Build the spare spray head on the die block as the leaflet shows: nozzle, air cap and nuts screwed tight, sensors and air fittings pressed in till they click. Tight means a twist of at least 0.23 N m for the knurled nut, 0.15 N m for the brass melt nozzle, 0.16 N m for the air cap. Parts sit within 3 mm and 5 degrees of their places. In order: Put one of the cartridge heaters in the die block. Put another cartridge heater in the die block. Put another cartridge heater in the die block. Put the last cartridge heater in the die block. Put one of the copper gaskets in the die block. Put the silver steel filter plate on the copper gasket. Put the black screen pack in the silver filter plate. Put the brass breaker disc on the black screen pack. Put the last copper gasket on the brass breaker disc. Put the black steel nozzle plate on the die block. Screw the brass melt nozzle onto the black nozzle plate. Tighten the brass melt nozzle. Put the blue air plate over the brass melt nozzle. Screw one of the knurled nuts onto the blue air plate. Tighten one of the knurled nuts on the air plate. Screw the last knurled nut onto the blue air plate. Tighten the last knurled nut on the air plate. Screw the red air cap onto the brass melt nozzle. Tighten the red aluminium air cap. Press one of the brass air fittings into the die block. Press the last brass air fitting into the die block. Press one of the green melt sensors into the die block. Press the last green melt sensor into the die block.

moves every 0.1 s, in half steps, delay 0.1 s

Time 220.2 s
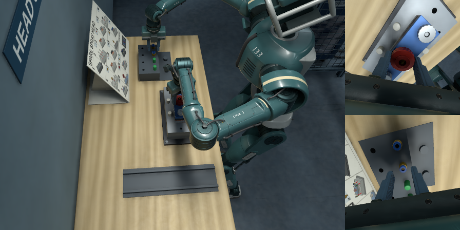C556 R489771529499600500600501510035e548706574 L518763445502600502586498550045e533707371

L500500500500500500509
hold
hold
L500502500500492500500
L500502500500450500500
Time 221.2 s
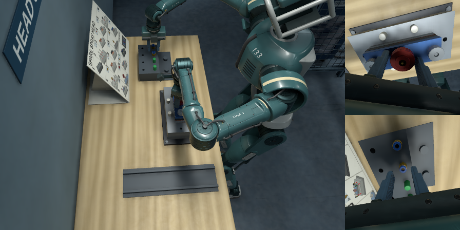C556 R489771529499600500600501510035e548707574 L518763445500600502514498599054e533708371

L500500500500376500500
L500500500500376500500e500500503
L500500500500376500500
L501500502500374500500
L501500502500376500500
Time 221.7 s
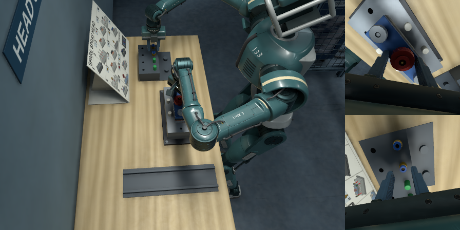C556 R489771529499600500600501510035e548706574 L518763444498600501417497556054e533709371

L500500500500376500500e500502500
L500500500500376500500
L498500501500376500500
L498500501500376500500e498502504
L499500498500376500500
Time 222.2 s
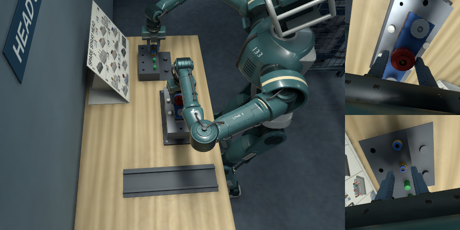C556 R489771529499600500600501510035e548706574 L519763444498600498413497450054e533711371

L500500497500376500500
L502500499502376499500
L500500500502376499500e500502503
L500500500500376500500
L500500500500376500500
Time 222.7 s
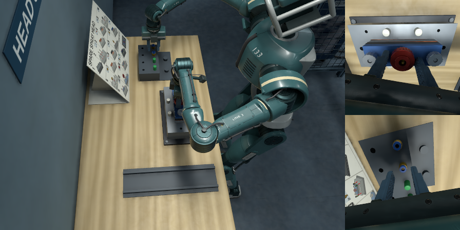C556 R489771529499600500600501510035e548706574 L519763445501600498506498400054e533712371

L500500500500382500486
L500500500500424500500
L500500500500470500500
hold
L500500500500508500500
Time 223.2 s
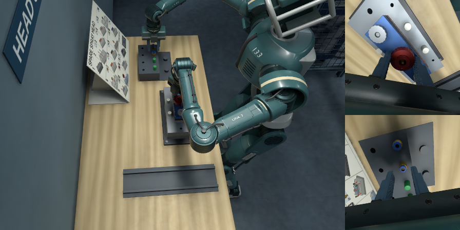C556 R489771529499600500600501510035e548706574 L519763445502600499567498426044e533713371

L500500500500550500500e498490501
L500500500500596500500
L500500500500620500500
L500500500500624500500
L500500500500624500500
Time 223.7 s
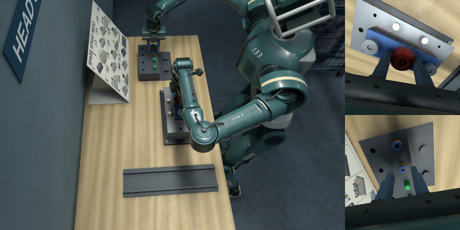C556 R489771529499600500600501510035e548706574 L519763445501600498507498400044e533712371

L500500500500624500500e500490497
L500500500500624500500
L500500500500626500500
L500500500500626500500
L500500500500624500500
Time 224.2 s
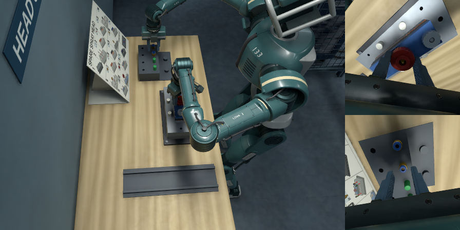C556 R489771529499600500600501510035e548706574 L519763444498600498413498451044e533711371

L500500500500624500500e498488501
L500500500500624500500
L500500500500626500500
L499500498500626500500
L499500498500626500500
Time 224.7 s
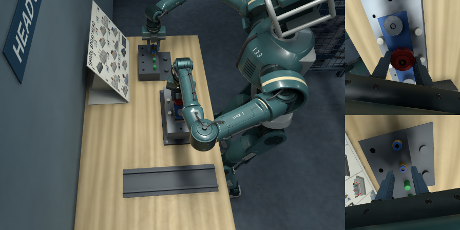C556 R489771529499600500600501510035e548706574 L518763444498600501417498556044e533709371

L499500498500624500500e500494500
L499500498500624500500
L499500498500624500500
L499500498500624500500
L497500500500624500500e498492501
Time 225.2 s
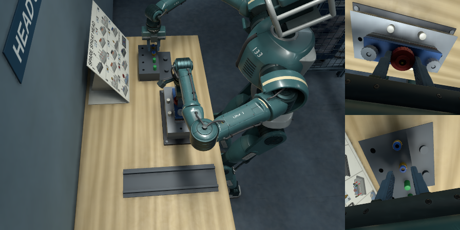C556 R489771529499600500600501510035e548706574 L518763445500600502515498599044e533709371

L498500501500624500500
L498500501501616502500
L498500501501576502500
L498500501500530500500
L498500501500506500500
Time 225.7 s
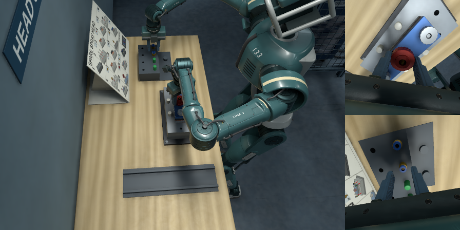C556 R489771529499600500600501510035e548706574 L518763445502600502586498551044e533708371

hold
hold
L498500501500498500515
L498500501500498500510
hold
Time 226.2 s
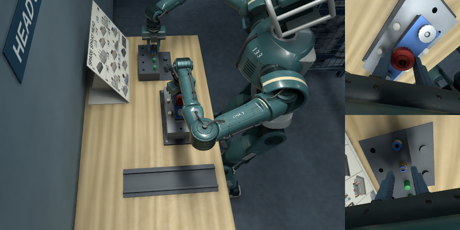C556 R489771529499600500600501510035e548706574 L518763445502600502586498550048e533708371

hold
L502500499500492500500
L502500499500450500500
L500500500500406500500e500498500
L501500502500382500500
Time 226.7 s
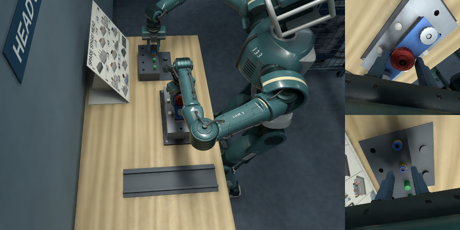C556 R489771529499600500600501510035e548706574 L518763445501600502572498569054e533708371

L501500502500376500500
L500502500500376500500
L500502500500374500500e500498500
L500500500500374500500
L500498500500376500500
